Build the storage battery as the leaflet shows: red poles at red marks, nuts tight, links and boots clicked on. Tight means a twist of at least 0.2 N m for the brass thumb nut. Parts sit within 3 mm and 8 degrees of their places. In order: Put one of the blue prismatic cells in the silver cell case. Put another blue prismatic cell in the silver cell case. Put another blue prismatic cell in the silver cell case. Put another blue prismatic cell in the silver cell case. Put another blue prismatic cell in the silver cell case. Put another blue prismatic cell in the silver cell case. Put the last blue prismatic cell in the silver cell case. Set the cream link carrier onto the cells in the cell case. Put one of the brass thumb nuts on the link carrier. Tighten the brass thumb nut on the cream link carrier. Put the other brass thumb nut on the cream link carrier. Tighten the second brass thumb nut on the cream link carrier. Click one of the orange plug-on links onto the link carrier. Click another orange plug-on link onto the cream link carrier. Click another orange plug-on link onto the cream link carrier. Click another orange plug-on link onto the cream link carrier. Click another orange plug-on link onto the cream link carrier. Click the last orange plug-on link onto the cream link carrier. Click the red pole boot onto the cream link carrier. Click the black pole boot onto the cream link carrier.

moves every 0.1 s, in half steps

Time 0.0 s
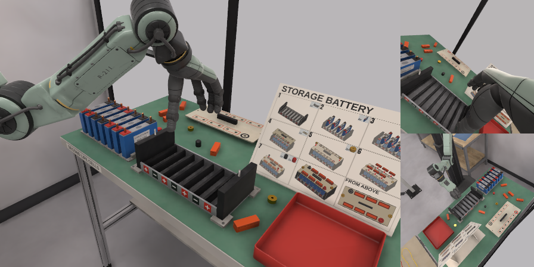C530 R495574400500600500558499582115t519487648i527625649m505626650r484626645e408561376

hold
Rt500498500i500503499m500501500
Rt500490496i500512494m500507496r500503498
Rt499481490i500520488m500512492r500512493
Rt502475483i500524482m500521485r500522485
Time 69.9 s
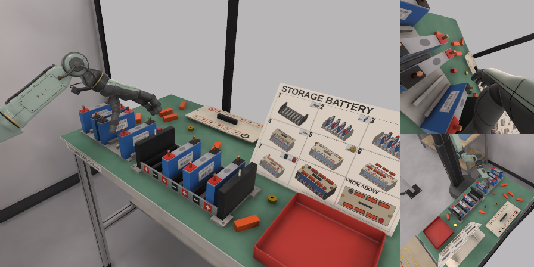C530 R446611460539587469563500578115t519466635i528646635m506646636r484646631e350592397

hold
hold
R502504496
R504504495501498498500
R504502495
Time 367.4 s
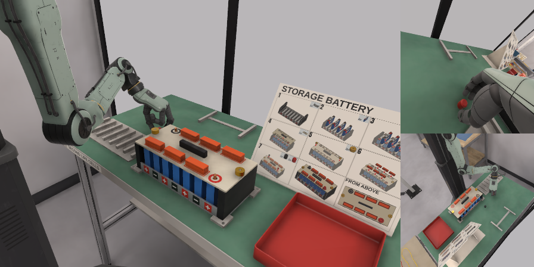C530 R460633492501600500599499483036t520529649i530584650m508584649r487548580e413588410

R501522503t500501500i500499500m500499500r500500501
R500508500t500503500i501496500m500496500r500500501
Rt500504500i501494500m500494500
Rt500509500i500491500m500491500
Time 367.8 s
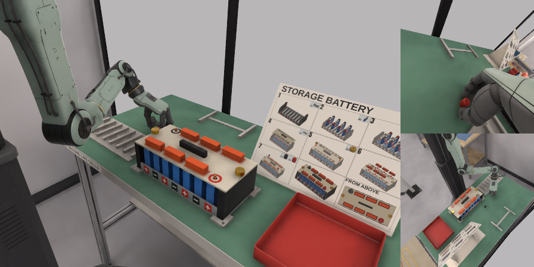C530 R460635492501600500599499483025t520535648i531579650m508578650r487548580e413588410

Rt500510500i500490500m500490500
Rt500503499i499498499m500498499r500500499
R500498500t501515495i498493497m500494497r500500497
R500496500t503526489i498488495m499489494r500500496
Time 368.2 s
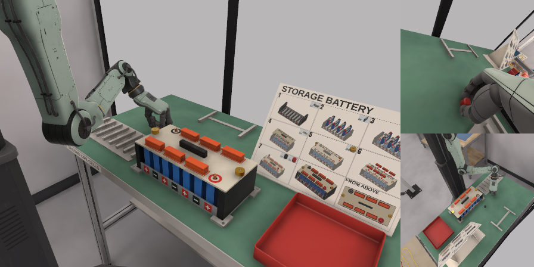C530 R460634492501600500599499483013t520542647i530574649m508573649r487548578e413588410

R500488500t503528488i498486495m499487494r500500496
R500480500t503525490i498485495m499486494r500500496
R500470500t502523491r500500497
R500464500r500500497
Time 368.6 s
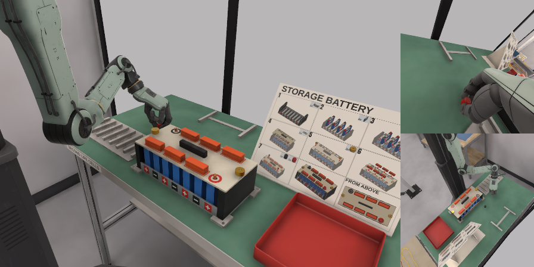C530 R460629492501600500599499483009t521544647i531572649m507572648r487548573e413588410

R500466500r500501497
R500474500
R500486500r500501497
hold
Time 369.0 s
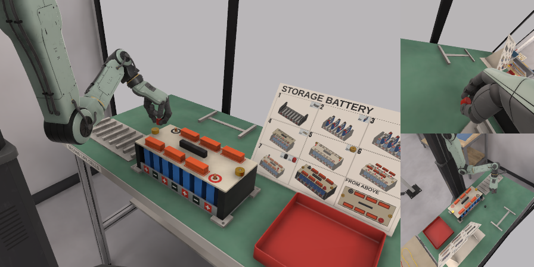C530 R460624492501600500599499483009t521544647i531572649m507572648r487550570e413588411

Rr500501498
hold
R500496500t501524490r500502499
R502482501
R502464501
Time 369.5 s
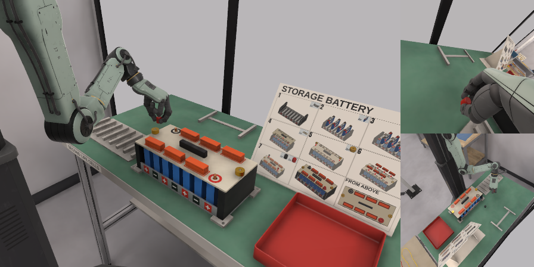C530 R460623492501600500599499483009t520544647i531572649m507572649r487552568e413588412

R505434498
R512408497500496500500
R535400492500484500500
R558410485500472500500
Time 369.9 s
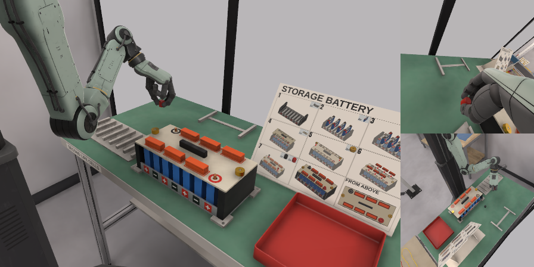C530 R466602491501600501600499492009t520544647i531572649m507572649r487552568e415587417

R578440479498464499500
R588468476499460497500
R585486468501462498500
R576494458502466496500
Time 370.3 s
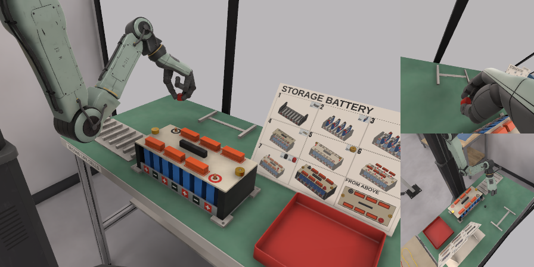C530 R482595486500600500598500518009t520544647i531572649m507572649r487552568e418587415

R571498451502470496500
R561500438502476496500
R552500425500482496500
R545500415500488496500
